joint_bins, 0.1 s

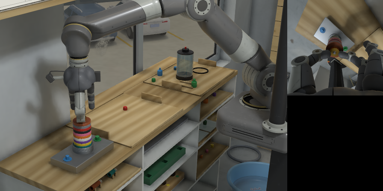R joints -49 39 7 66 -31 90 80, 454 535 149, -1 0 -100, 64 -77 -1, 21, tips 0 -25 158, 30 94 176, 0 20 159, -30 95 176. Torso joints 666. Base. Camera -486 1555 812, 52 -76 -39, -82 -57 1

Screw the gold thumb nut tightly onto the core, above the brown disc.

126 128 125 129 131 127 144 11 128 128 128 128 128 128 128 128 128 128 128 128 128 128 128 128
